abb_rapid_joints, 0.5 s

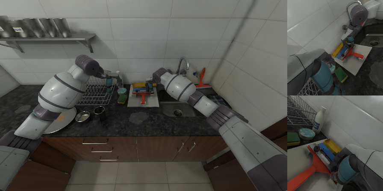R joints 77 25 -59 76 44 -63 22, 889 -56 73, 1 0 -100, 93 36 1, 18, tips 22 40 153, 33 78 154, 9 77 154. L joints 62 41 -30 110 52 -85 15, 728 207 217, 0 0 -100, -91 42 0, 87, tips 22 -5 153, 30 -111 155, 6 -112 154. Torso joints 507. Base. Head 0 42. Camera 180 0 644, 74 0 -67, 0 -100 0
T_ROB_R: MoveAbsJ [77.1,24.9,-58.6,76.4,44.4,-62.6,22.4], vmax, fine, tool0;
T_ROB_R: g_MoveTo 17.6;
T_ROB_R: Set_thumb [22.1,39.6,152.6];
T_ROB_R: Set_index [33.5,77.8,154.2];
T_ROB_R: Set_middle [8.9,77.4,153.9];
T_ROB_L: MoveAbsJ [62.5,41.3,-30.5,109.7,51.8,-85.3,15.4], vmax, fine, tool0;
T_ROB_L: g_MoveTo 86.8;
T_ROB_L: Set_thumb [21.5,-4.6,153.4];
T_ROB_L: Set_index [29.6,-111.5,154.9];
T_ROB_L: Set_middle [6.0,-112.0,154.4];
Set_torso [507.4];
Set_base [0.0,0.0,0.0];
Set_head [-0.1,42.1];

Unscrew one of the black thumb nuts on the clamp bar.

T_ROB_R: MoveAbsJ [77.4,24.9,-59.1,76.7,43.2,-63.5,25.8], vmax, fine, tool0;
T_ROB_R: g_MoveTo 18.9;
T_ROB_R: Set_thumb [22.2,38.6,151.8];
T_ROB_R: Set_index [33.8,78.7,154.1];
T_ROB_R: Set_middle [9.0,78.4,154.0];
T_ROB_L: MoveAbsJ [62.6,41.2,-30.4,109.8,51.8,-85.4,15.4], vmax, fine, tool0;
T_ROB_L: g_MoveTo 87.0;
T_ROB_L: Set_thumb [22.2,-3.7,153.4];
T_ROB_L: Set_index [29.5,-111.2,154.9];
T_ROB_L: Set_middle [6.0,-111.3,154.4];
